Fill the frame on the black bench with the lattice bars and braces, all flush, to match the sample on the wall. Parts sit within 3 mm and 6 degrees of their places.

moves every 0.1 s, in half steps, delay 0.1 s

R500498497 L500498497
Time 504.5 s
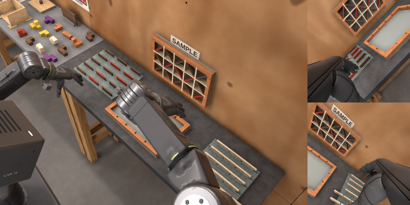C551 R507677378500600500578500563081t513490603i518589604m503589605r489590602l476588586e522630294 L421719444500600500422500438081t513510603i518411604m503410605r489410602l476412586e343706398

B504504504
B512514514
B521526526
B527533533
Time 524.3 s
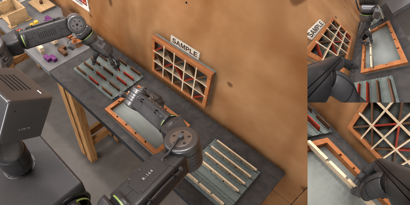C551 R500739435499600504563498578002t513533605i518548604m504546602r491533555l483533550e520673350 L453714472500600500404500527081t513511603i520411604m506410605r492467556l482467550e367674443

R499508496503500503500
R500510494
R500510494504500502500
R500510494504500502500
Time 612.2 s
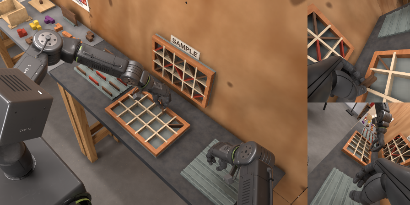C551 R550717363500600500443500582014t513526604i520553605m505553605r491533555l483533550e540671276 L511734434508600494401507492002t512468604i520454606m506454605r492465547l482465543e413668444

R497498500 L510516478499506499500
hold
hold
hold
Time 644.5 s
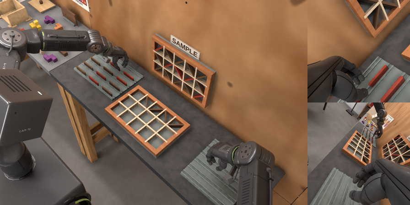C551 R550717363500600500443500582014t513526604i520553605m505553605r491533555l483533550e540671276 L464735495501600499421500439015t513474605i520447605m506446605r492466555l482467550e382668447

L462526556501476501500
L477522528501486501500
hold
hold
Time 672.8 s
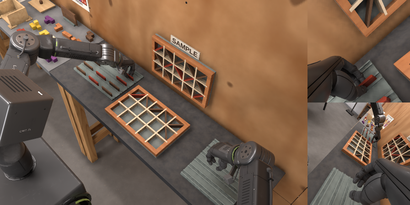C551 R550717363500600500443500582014t513526604i520553605m505553605r491533555l483533550e540671276 L474744488500600500431500428001t513469604i521455605m506455605r492466552l483467547e391672448

L499474501
L503454489500496500500t502487496i498506498r500500498l500500498
L512438468501490499500
L525440438500480497500
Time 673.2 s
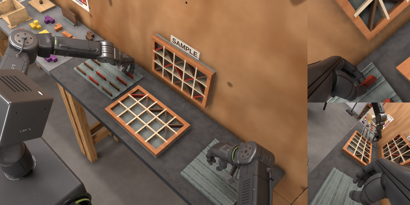C551 R550717363500600500443500582014t513526604i520553605m505553605r491533555l483533550e540671276 L474739487500600500432500427002t513469604i520455605m506455605r492467550l482467545e390670448

L540456410502472496500r500499498l500499499e530472497
L551476390502464496500
L556492377502460496500
L557498371502458496500
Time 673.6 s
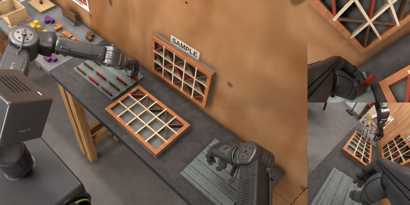C551 R550717363500600500443500582014t513526604i520553605m505553605r491533555l483533550e540671276 L481733473502600501444502417002t513469604i520455605m506455605r492466548l482466544e393666447

L555500370502458496500e597492486
L552498370502460496500m498507496r500499499l500499499e612476475
L551496371503460495500e625456460
L550496372503458495500e638440441
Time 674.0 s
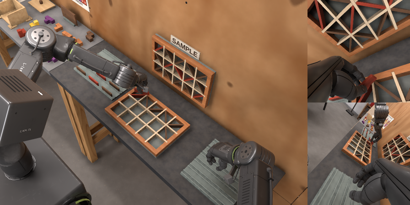C551 R550717363500600500443500582014t513526604i520553605m505553605r491533555l483533550e540671276 L490733453504600503465504407001t513469604i520455605m505455605r492465547l482466543e407665446

L551498374503458495500e643436423
L551502377502458496500e641438406
L549508384502462496500e635448393
L541516399502466496500e615462394
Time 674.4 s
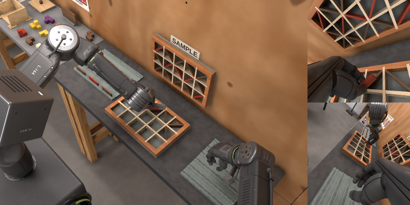C551 R550717363500600500443500582014t513526604i520553605m505553605r491533555l483533550e540671276 L499733432506600506487506401001t513469604i520455605m504455605r492465547l482465543e430655435

L531522424500474497500e587484414
L518522451500484497500
L507514475
hold
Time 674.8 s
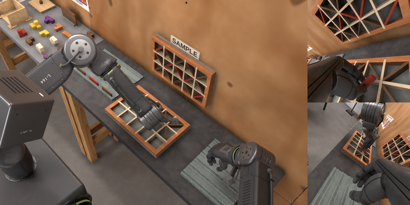C551 R550717363500600500443500582014t513526604i520553605m505553605r491533555l483533550e540671276 L505736420507600507501507400001t513469604i520455605m504455605r492465547l482465543e446650421

L497502497
Lt501487495i498507497m501506497r499499500
hold
hold
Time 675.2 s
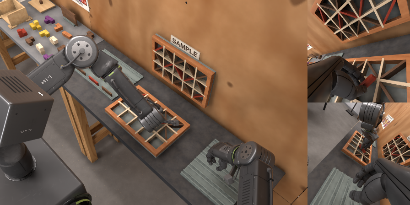C551 R550717363500600500443500582014t513526604i520553605m505553605r491533555l483533550e540671276 L505737420507599507502507400001t513469604i520455605m506455605r491464547l482465543e447651419

hold
L497498503
L496498504
hold
hold
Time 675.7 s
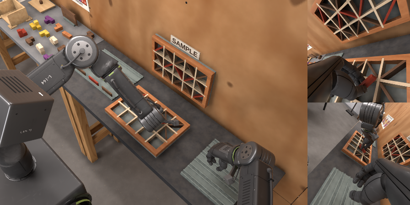C551 R550717363500600500443500582014t513526604i520553605m505553605r491533555l483533550e540671276 L505737420507600507502507400001t513469604i520455605m506455605r491464547l482465543e447651420

L497500500
hold
hold
L496500501495504497500
L493500504489508497500
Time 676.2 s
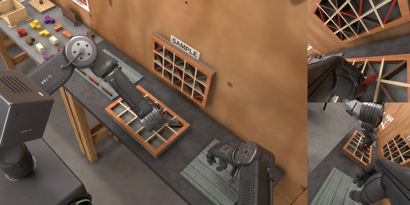C551 R550717363500600500443500582014t513526604i520553605m505553605r491533555l483533550e540671276 L505737420507600507502507400001t513469604i520455605m506455605r491464547l482465543e447651420

L491502505488510495500
L491504505490510495500
L494508503
L496512501497506500500
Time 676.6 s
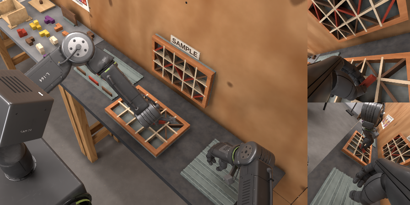C551 R550717363500600500443500582014t513526604i520553605m505553605r491533555l483533550e540671276 L504738421510600501497501400001t513469604i520455605m506455605r491464547l482465543e443651423

L493510498500504506500
L490508501500504508500
L490504498501502513500
L492504500499500514500
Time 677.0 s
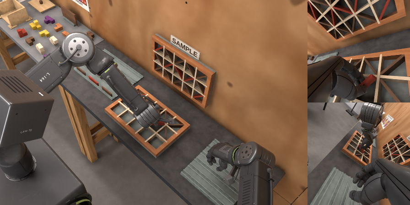C551 R550717363500600500443500582014t513526604i520553605m505553605r491533555l483533550e540671276 L503740421507600500494500400001t513469604i520455605m506455605r491464547l482465543e443652424

L494502500499496511500
L494502503500492508500
L496500504501488504500
L494500505500488503500
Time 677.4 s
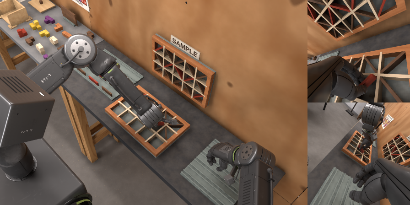C551 R550717363500600500443500582014t513526604i520553605m505553605r491533555l483533550e540671276 L503740421500600500497500400001t514469604i520455605m506455605r491464547l482465543e445653422

L496500501500496503500
L497500500500504503500
L497502497501510501500
L497502497501510501500e503494495
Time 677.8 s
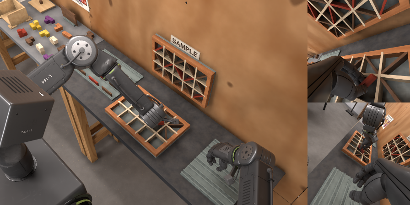C551 R550717363500600500443500582014t513526604i520553605m505553605r491533555l483533550e540671276 L503740421499600500497500400001t514469604i520455605m506455605r491464547l482465543e445653422

L499502499
L500504500500500500500t499487495i499506498
L499508501500496500500
L499514501
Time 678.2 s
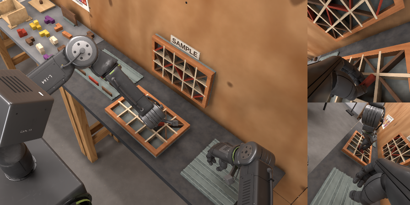C551 R550717363500600500443500582014t513526604i520553605m505553605r491533555l483533550e540671276 L503741421498600500496500400001t514469604i520455605m506455605r491464547l482465543e446653421

L499516501
L497518500
L497514500500500500500
hold
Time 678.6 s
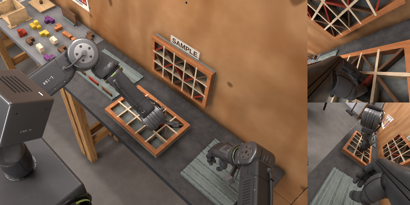C551 R550717363500600500443500582014t513526604i520553605m505553605r491533555l483533550e540671276 L504744421498600500497500400001t514469604i520455605m506455605r491464547l482465543e447655421

L496502501
hold
hold
L497500500
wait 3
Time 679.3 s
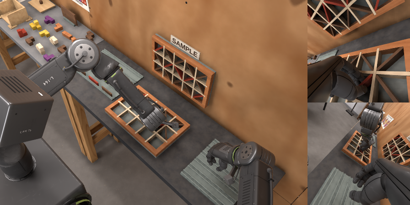C551 R550717363500600500443500582014t513526604i520553605m505553605r491533555l483533550e540671276 L504744421498600500497500400001t514469604i520455605m506455605r491464547l482465543e447655421

Lt499492498i499503499m499503499
Lt500499500i500501500m500501500
L496500501t500501500i500499500m500499500
Lt500501500i500498500m500498500
Lt500501500i500498500m500497500
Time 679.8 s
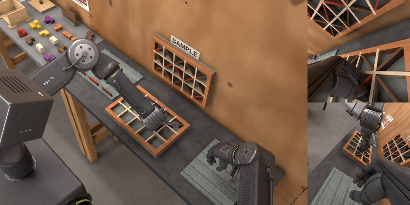C551 R550717363500600500443500582014t513526604i520553605m505553605r491533555l483533550e540671276 L504744421498600500497500400004t514471605i520454606m506455605r491464547l482465543e447655421

Lt500502500i500497500m500496500
Lt500505500i500494500m500491501r500501502l500500501
Lm500490501r500501503l500501503
Lt499502500m500489502r501503504l501502503
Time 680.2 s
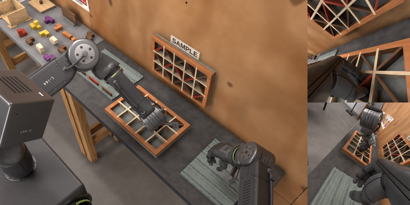C551 R550717363500600500443500582014t513526604i520553605m505553605r491533555l483533550e540671276 L504744420498600500496500400010t513474605i520450605m506454603r491465548l481465543e447655421

Lt499499500i500497500m500489502r500501505l501501504
Lm499488503l500500503
L495496507m499488503r500499503
L495488507i500497501m499487504r500500502l500500501
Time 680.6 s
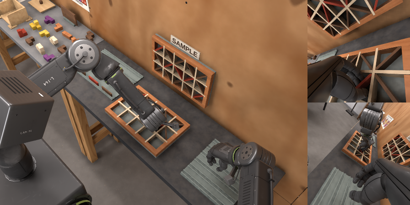C551 R550717363500600500443500582014t513526604i520553605m505553605r491533555l483533550e540671276 L504744420498600500496500400012t513475605i520448605m506451603r491466553l482467548e447655421

L495472510m499487504r500500502l500500501
L485458522500504500500i500499500m499487503
L467454551500516500500i500501500m499492502
L447454582500526500500l501500501e419454554
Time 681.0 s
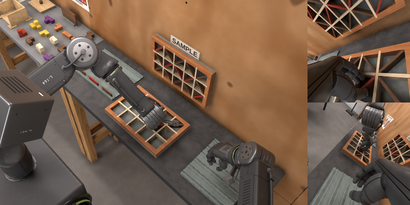C551 R550717363500600500443500582014t513526604i520553605m505553605r491533555l483533550e540671276 L503741421498600500496500400017t512474605i520445606m505443606r491466555l481467549e446653422

L433468605499536499500i500501500m500505500e399464567
L426480615499540499500m501508499e379490578
L423492618499542499500m501508499l500501500e359524588
L423498618499542499500m501504499e345554588
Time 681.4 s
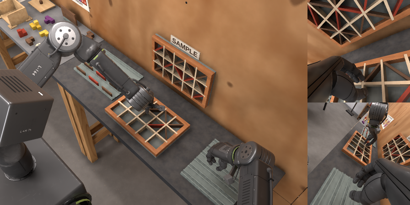C551 R550717363500600500443500582014t513526604i520553605m505553605r491533555l483533550e540671276 L494735436499600500479500402017t512474605i520447606m505442607r491466555l482467550e430647432

L424500619499542499500m500502499e337570576
L423500620500542500500e340576558
L423498620501542499500e349574538
L423500620501542499500e366562521
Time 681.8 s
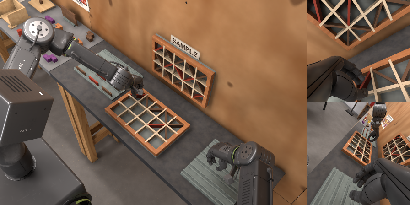C551 R550717363500600500443500582014t513526604i520553605m505553605r491533555l483533550e540671276 L483735455499600499456499410015t512474605i520447606m505447605r491466555l482467550e405656444

L426506618500540497500e392544508
L433514605500536497500e421532501
L449522581501528499500e449530500
L464524553501520499500e470530500
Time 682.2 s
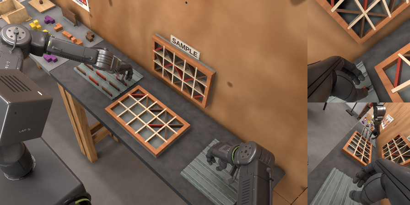C551 R550717363500600500443500582014t513526604i520553605m505553605r491533555l483533550e540671276 L471736474499600499437499422015t512474605i520447606m505447605r491466555l482467550e385665447

L479518527
hold
hold
L499498499
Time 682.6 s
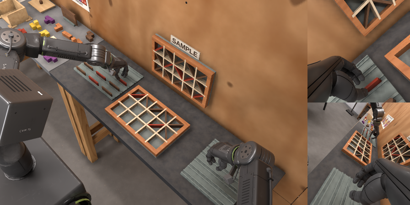C551 R550717363500600500443500582014t513526604i520553605m505553605r491533555l483533550e540671276 L466739481500600500430500428015t512474605i520447606m505447605r491466555l482467550e381668447

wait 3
L500498497
L502498496
hold
hold
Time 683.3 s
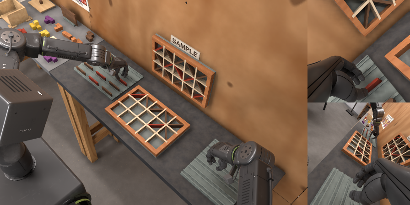C551 R550717363500600500443500582014t513526604i520553605m505553605r491533555l483533550e540671276 L466739481500600500430500428015t512474605i520447606m505447605r491466555l482467550e381668447

hold
L499510496
L496518493501500499500
L496526493
L497526494
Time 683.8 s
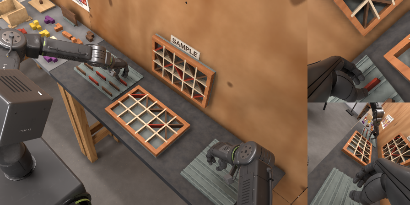C551 R550717363500600500443500582014t513526604i520553605m505553605r491533555l483533550e540671276 L466741480500600500430500428015t512474605i520447606m505447605r491466555l482467550e381669447

hold
L499508499
hold
hold
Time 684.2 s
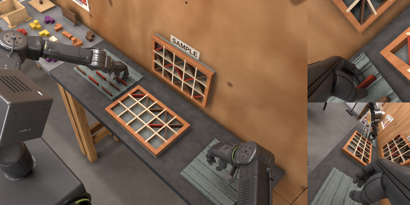C551 R550717363500600500443500582014t513526604i520553605m505553605r491533555l483533550e540671276 L466744480500600500430501428015t512474605i520447606m505447605r491466555l482467550e382670447

hold
Lt500494500i500506500m500505500
hold
Lt500494500i500506500m500505500
Lt500494500i500506500m500505500
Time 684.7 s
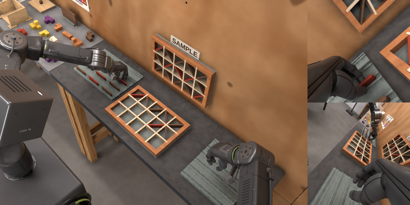C551 R550717363500600500443500582014t513526604i520553605m505553605r491533555l483533550e540671276 L466744480500600500430500428006t512469605i520452606m505451605r491466555l482467550e381670447

Lt500498500i500506500m500505500
Lt500496499i500503499m500501499
Lt501490496i499505497m500503497r500500499
L497500497t502484494i498506497m500504497r500500497l501500498
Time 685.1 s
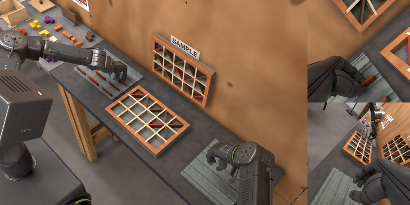C551 R550717363500600500443500582014t513526604i520553605m505553605r491533555l483533550e540671276 L466744480500600500430501428003t512469606i521454606m505453606r491466555l482467550e381670447

Lt502484494i498508497m500506497
hold
Lr500500498l501500498
Li497509496r500500498
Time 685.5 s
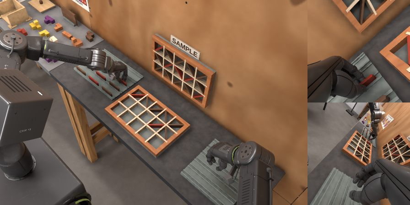C551 R550717363500600500443500582014t513526604i520553605m505553605r491533555l483533550e540671276 L466744480500600500430501428001t513467605i521454606m506453605r492466552l483467547e381670447

L499490499
L499474499r500500498l500500498
L505454488500504500500
L516440467499514499500
L530442441497524497500i499508497r500499498l500499499
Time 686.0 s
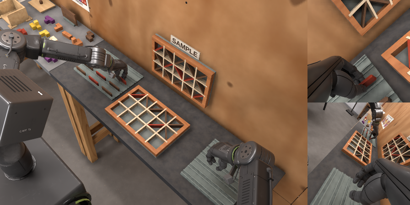C551 R550717363500600500443500582014t513526604i520553605m505553605r491533555l483533550e540671276 L467738478501600500429501430001t512467605i520454606m506453605r492466550l482467545e380669447

L543456416499536496500e510478499
L552474402499542496500
L557490395497546494500
L557496393496548496500m499506497r500499499l500499499
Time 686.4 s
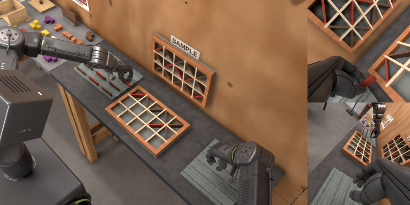C551 R550717363500600500443500582014t513526604i520553605m505553605r491533555l483533550e540671276 L474733466502600500418502443001t512467605i521454606m506453605r492466549l482466544e381666446

L560500393497548494500
L557500393497548494500e548496503
L556502391496548493500e555498502
L553504391496548493500e557496500
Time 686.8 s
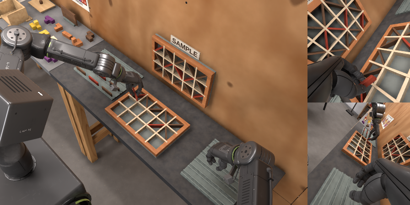C551 R550717363500600500443500582014t513526604i520553605m505553605r491533555l483533550e540671276 L484733449505600498406504467001t512467605i521454606m506453605r492465548l482465543e387666447

L550506394495546494500
L542514406496540496500
L534524427497530497500
L522524453499520496500
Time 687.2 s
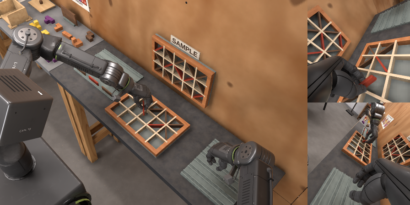C551 R550717363500600500443500582014t513526604i520553605m505553605r491533555l483533550e540671276 L493735432506600494400506493001t512467605i521454606m506453605r492465548l482465543e398666447

L511518477
hold
L497502497
Lt503485494r500499499
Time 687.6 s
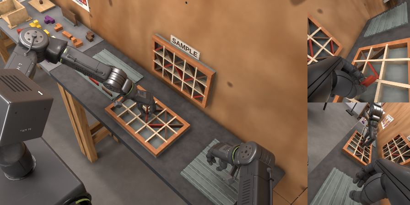C551 R550717363500600500443500582014t513526604i520553605m505553605r491533555l483533550e540671276 L495737429507600493400507498001t512467605i521454606m506453605r492465548l482465543e400667447

hold
hold
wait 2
L496498501
hold
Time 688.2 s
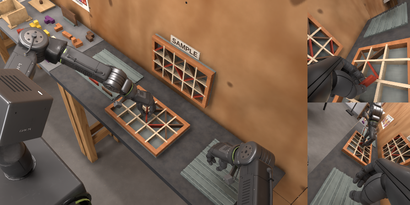C551 R550717363500600500443500582014t513526604i520553605m505553605r491533555l483533550e540671276 L494737429507599493400507498001t513467605i521454606m506453605r492464547l482465543e400668447

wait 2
L499500499
hold
L499500499500500503500
L497504500497498508500
L499508501494496514500
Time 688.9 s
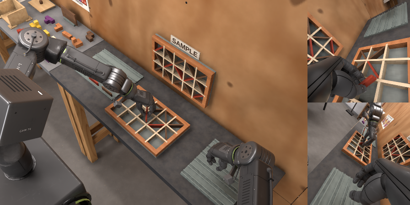C551 R550717363500600500443500582014t513526604i520553605m505553605r491533555l483533550e540671276 L494737429507600493400507498001t513467605i521454606m506453605r492464547l482465543e400668447

L499510501495498512500
L499512501500500508500
L498510504505502503500
L497508505510502499500
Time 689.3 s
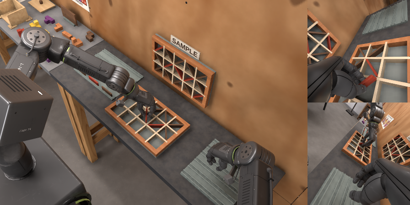C551 R550717363500600500443500582014t513526604i520553605m505553605r491533555l483533550e540671276 L494739429500600491400500497001t513467605i521454606m506453605r492464547l482465543e403667447

L497504503513502499500
L496502501513500499500
L499502499511496501500t504485494
L500500500508492500500
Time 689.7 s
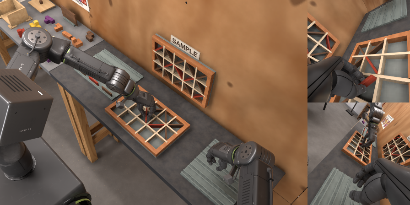C551 R550717363500600500443500582014t513526604i520553605m505553605r491533555l483533550e540671276 L494740430501600497400500497001t513467605i521454606m506453605r492464547l482465543e403667447

L501500499506490500500
L500500500504490499500e509496498
L499500499501496499500
L496500498501504499500
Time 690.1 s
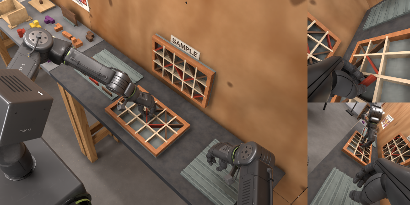C551 R550717363500600500443500582014t513526604i520553605m505553605r491533555l483533550e540671276 L495740430500600501400501492001t513467605i521454606m506453605r492464547l482465543e404667446

L495500497501510499500
L493500498503510500500
L495502497
L497504497503500500500
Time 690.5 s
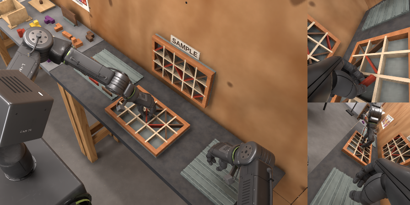C551 R550717363500600500443500582014t513526604i520553605m505553605r491533555l483533550e540671276 L494740430501600502400501496001t513467605i521454606m506453605r492464547l482465543e404666446

L497510497500496500500
L497514497500496500500
L497518497
L497518497
